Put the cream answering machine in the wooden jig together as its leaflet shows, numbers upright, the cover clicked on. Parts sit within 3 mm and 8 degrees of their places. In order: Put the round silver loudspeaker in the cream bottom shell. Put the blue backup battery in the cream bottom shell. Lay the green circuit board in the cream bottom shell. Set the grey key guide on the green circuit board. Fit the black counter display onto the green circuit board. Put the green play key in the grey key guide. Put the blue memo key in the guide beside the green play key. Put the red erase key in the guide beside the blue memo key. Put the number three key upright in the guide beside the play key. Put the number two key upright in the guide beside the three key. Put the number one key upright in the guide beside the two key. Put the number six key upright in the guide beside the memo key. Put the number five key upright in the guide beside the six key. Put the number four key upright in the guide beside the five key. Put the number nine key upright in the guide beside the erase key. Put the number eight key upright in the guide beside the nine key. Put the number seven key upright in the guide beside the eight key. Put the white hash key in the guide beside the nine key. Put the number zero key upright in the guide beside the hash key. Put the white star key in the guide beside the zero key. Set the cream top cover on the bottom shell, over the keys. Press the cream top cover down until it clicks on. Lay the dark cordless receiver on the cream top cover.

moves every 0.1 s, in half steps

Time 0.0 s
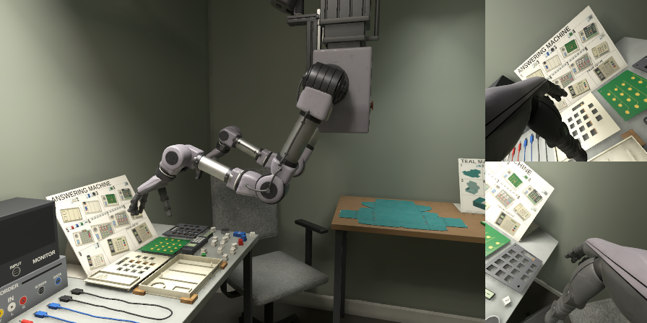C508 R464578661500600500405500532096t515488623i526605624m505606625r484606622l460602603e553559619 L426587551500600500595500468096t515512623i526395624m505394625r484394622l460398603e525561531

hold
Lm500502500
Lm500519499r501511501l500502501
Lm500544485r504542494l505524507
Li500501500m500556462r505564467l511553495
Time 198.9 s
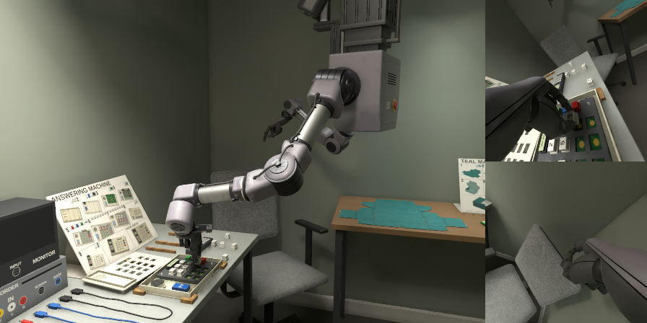C508 R546545752500600500417500555000t533578594i526610621m505540564r489537559l473536554e615543694 L463623540505599515498515401005t515467624i522438625m505456566r488459559l473461554e530547499

hold
hold
hold
hold
hold
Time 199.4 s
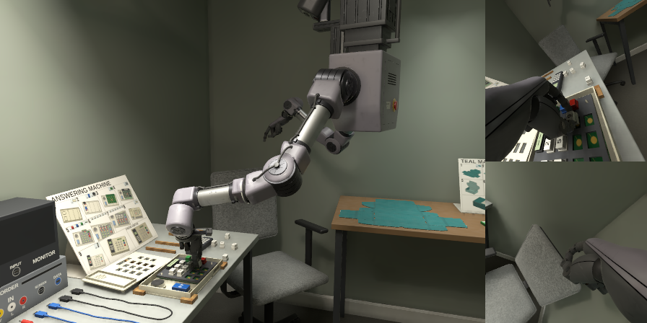C508 R546545752500600500417500555000t533578594i526610621m505540564r489537559l473536554e615543694 L463624540505599515498515401005t515467624i522438625m505456566r488459559l473461554e529547500

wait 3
L499504498500502500500
L496506495500504500500
L497508497
L499506498
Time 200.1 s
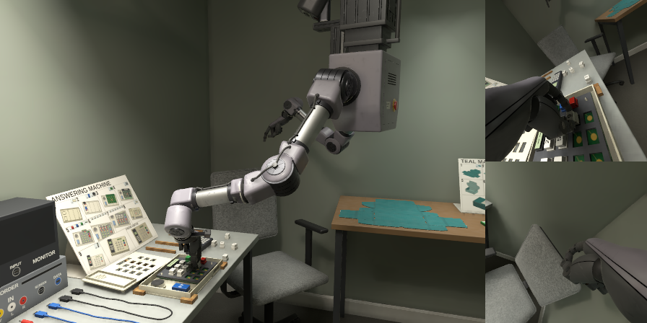C508 R546545752500600500417500555000t533578594i526610621m505540564r489537559l473536554e615543694 L463625540505599515496516401005t515467624i522438625m505456566r488459559l473461554e528547502

L501506497
L499504496
L497504499
L500504500t502496499i500505499
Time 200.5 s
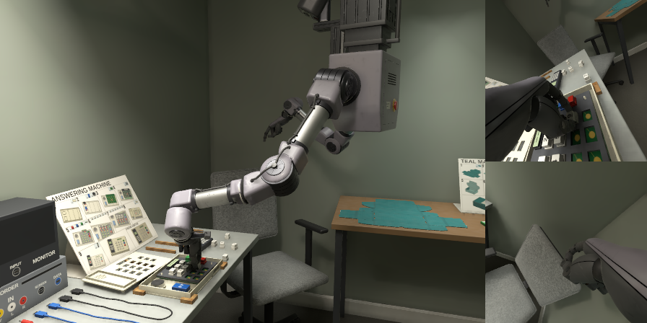C508 R546545752500600500417500555000t533578594i526610621m505540564r489537559l473536554e615543694 L463626539505599515496516401003t515466624i522439625m505456566r488459559l473461554e528548502

Lt501500500i500501500
Lt500501500i500499500
Lt499502500i500498500
L499500498t499502500i500498500
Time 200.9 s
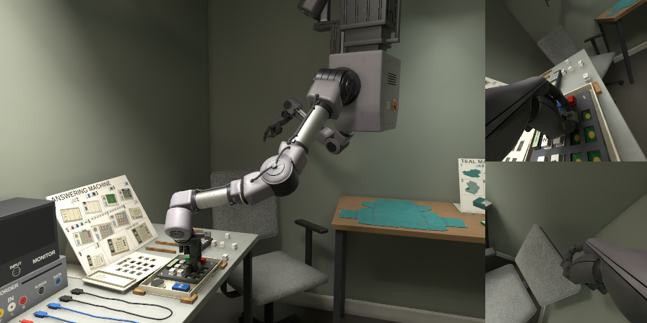C508 R546545752500600500417500555000t533578594i526610621m505540564r489537559l473536554e615543694 L463627539505599515496516401006t515468624i522437626m505456566r488459559l473461554e528548503

Lt500502500i500498500
Lt500504500i500496500
Lt500504500i500495500
Lt500504500i500497500m500500502r500500502l500500501
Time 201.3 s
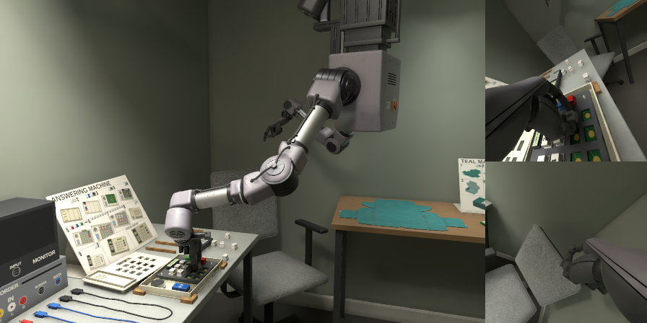C508 R546545752500600500417500555000t533578594i526610621m505540564r489537559l473536554e615543694 L463627539505599515496515401011t515471624i522434626m505456566r488459559l473461554e528548503

Li500501500m500500505r500501504l500501503
Li500502500m500500506r500501505l500501504
L500492500i500501500m500500505r500501505l500501504
L500484500m500500503
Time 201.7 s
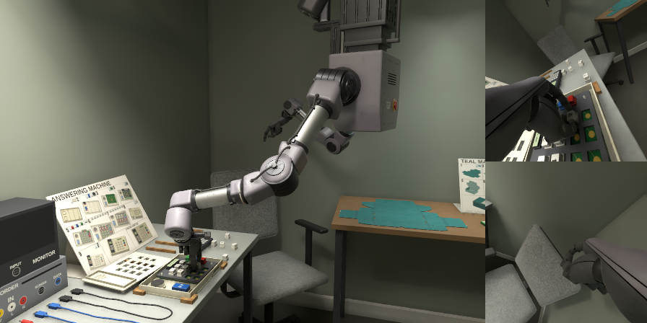C508 R546545752500600500417500555000t533578594i526610621m505540564r489537559l473536554e615543694 L463626539505599515496515401013t515473624i522434626m505457572r489460564l473462558e528547502

L499480498
L499482498m500500501r500500501l500500501
L500488500
hold
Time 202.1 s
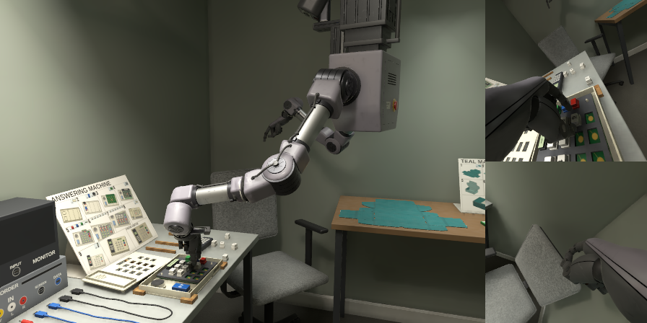C508 R546545752500600500417500555000t533578594i526610621m505540564r489537559l473536554e615543694 L462623539505599515496515401013t515473624i522434626m505457574r489460566l473463559e529546499

hold
hold
hold
L507488525500496500500t500501500i500499500
L517478553497492499500
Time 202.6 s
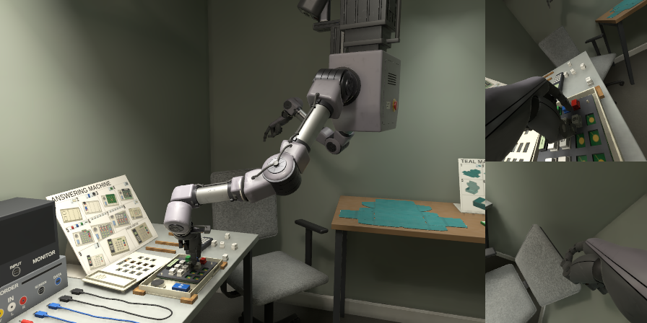C508 R546545752500600500417500555000t533578594i526610621m505540564r489537559l473536554e615543694 L463621541505599515497515401013t515474624i522433626m505457574r489460566l473463559e530546499

L527484582494488500500
L532494603492484503500
L533500611492482503500
L534500615492482503500
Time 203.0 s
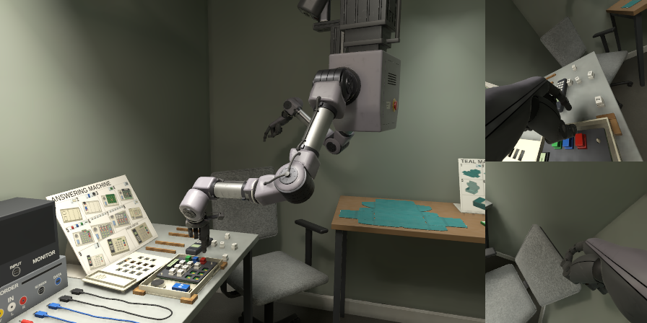C508 R546545752500600500417500555000t533578594i526610621m505540564r489537559l473536554e615543694 L469619561503599510508510401015t515474624i522433626m505457574r489460566l473463559e539554503

L534500613492482503500
L534500613492482503500
L534500613490484501500
L532502608490484501500
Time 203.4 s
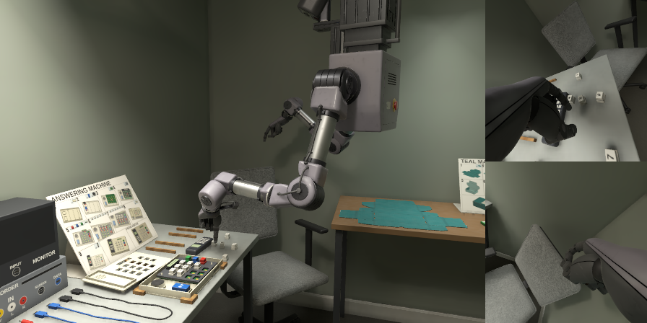C508 R546545752500600500417500555000t533578594i526610621m505540564r489537559l473536554e615543694 L476620584501600504520504402015t515474624i522433626m505457574r489460566l473463559e550566523

L524516587494486500500
L518532557496492501500
L509526525
hold
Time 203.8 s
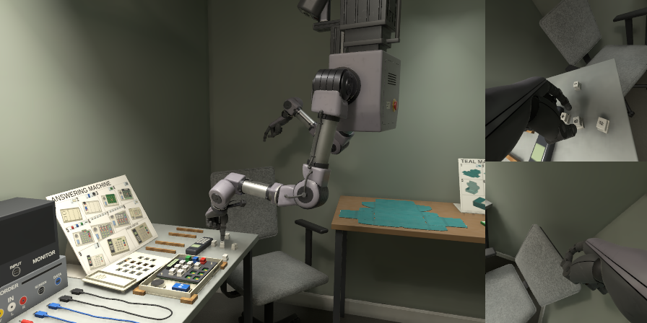C508 R546545752500600500417500555000t533578594i526610621m505540564r489537559l473536554e615543694 L480624598501600501527501404015t515474624i522433626m505457574r489460566l473463559e557569540

hold
hold
hold
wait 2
L499514498497500499500
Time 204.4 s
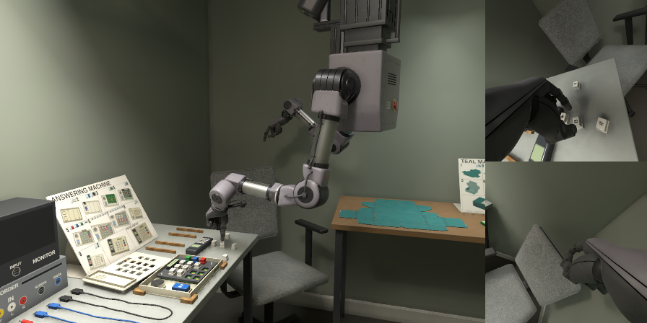C508 R546545752500600500417500555000t533578594i526610621m505540564r489537559l473536554e615543694 L480624597500600501527501404015t515474624i522433626m505457574r489460566l473463559e557569540

L499528498
L500532500498500501500
L500526500
L500516500
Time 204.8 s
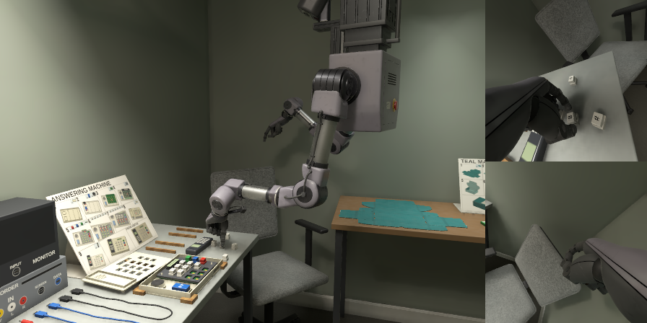C508 R546545752500600500417500555000t533578594i526610621m505540564r489537559l473536554e615543694 L480630597500600500527500404015t515474624i522433626m505457574r489460566l473463559e556569541

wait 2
Lt501498500i500502500
Lt500494500i499505500
hold
Lt500495500i500505500
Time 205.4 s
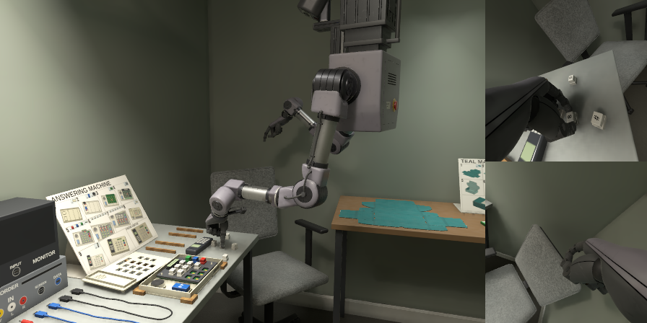C508 R546545752500600500417500555000t533578594i526610621m505540564r489537559l473536554e615543694 L480631597500600500527500404008t515470624i522436626m505457574r489460566l473463559e556569541

Lt500495500i499505500
Lt501500500i500502500
Lt501496498i500505498m500500499r500500499l500500499
Lt501494498i500506498m500500497r500500497l500500498
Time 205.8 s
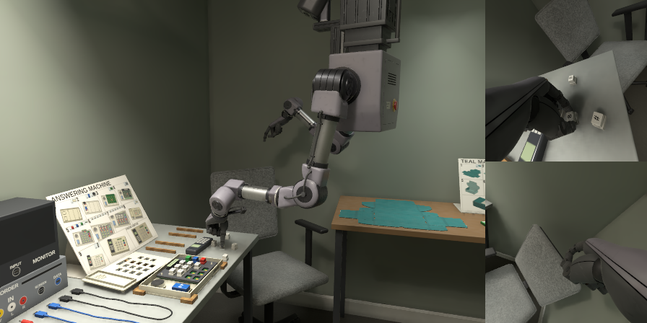C508 R546545752500600500417500555000t533578594i526610621m505540564r489537559l473536554e615543694 L480631597500600500527500404007t515469625i522438626m505457574r489460566l473463559e556569541

L500498500t500492498i499507498l500500497
L500478500m500500497r500500497
L499456498m500500497r500500497l500500498
L496442489500502500500m500500497l500500498
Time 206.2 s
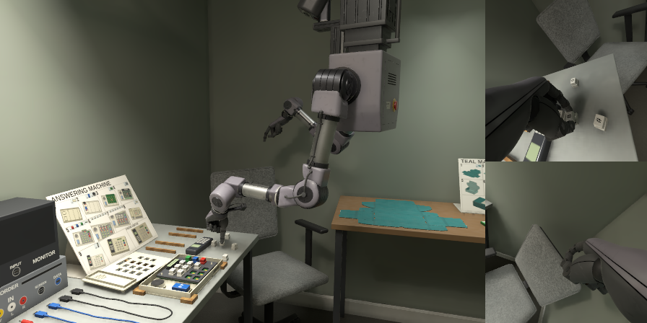C508 R546545752500600500417500555000t533578594i526610621m505540564r489537559l473536554e615543694 L480626597500600500527500404005t514468624i522439626m505456570r489460562l473463556e557569540

L491442475502504499500t502494499m500500497r500499498
L482460445504508499500
L474482416506510500500m500499498r500499498l500499499
L470496398506512500500
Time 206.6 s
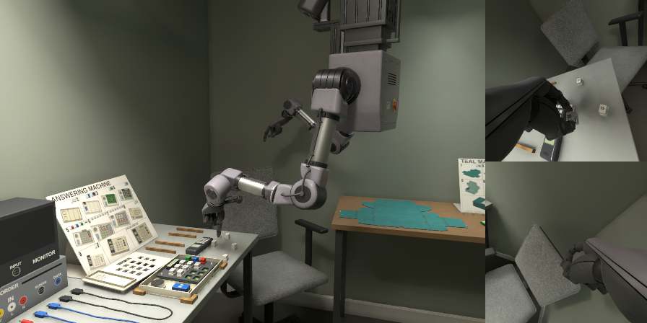C508 R546544752500600500417500555000t533578594i526610621m505540564r489537559l473536554e615543695 L477617586500600502522502402005t514468625i522439626m505456567r488459560l473462555e552567526

L468500399508514499500
L469500401508514497500
L468500399508512497500
L468500397508512497500
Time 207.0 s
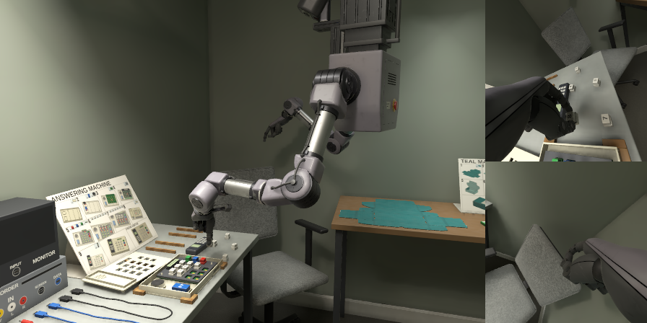C508 R546545752500600500417500555000t533578594i526610621m505540564r489537559l473536554e615543695 L470617565501600507512507401006t514468625i522439626m505455566r488459559l473462554e542556505

L468500399508514497500
L469500401508514497500
L470502403506512498500
L471508406506512498500
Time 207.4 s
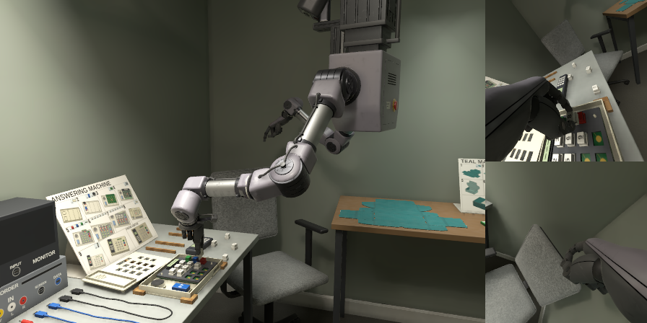C508 R546545752500600500417500555000t533578594i526610621m505540564r489537559l473536554e615543694 L464618544504599512502512401006t514468625i522439626m505455566r488459559l473462554e533546495

L474518416506510498500
L484530448504506499500
L497538484
L503530501
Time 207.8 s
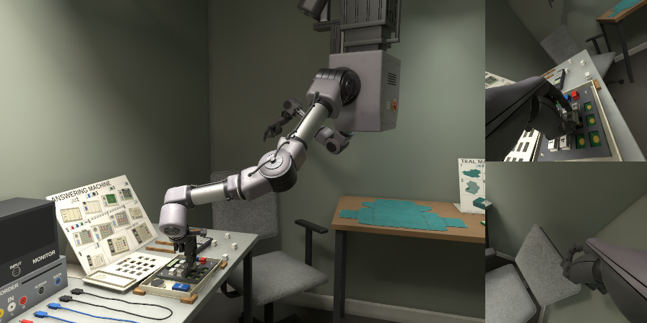C508 R546545752500600500417500555000t533578594i526610621m505540564r489537559l473536554e615543694 L460623532505599515498515401006t514468625i522439626m505455566r488459559l473462554e526544499

hold
hold
hold
hold
hold
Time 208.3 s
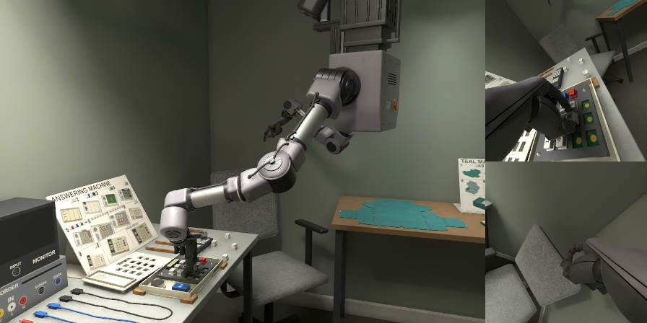C508 R546545752500600500417500555000t533578594i526610621m505540564r489537559l473536554e615543694 L460625532505599514498514401006t514468625i522439626m505455566r488459559l473462554e526545500

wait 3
L500504500502500499500
L500510500504500501500
L497508499
L497504497
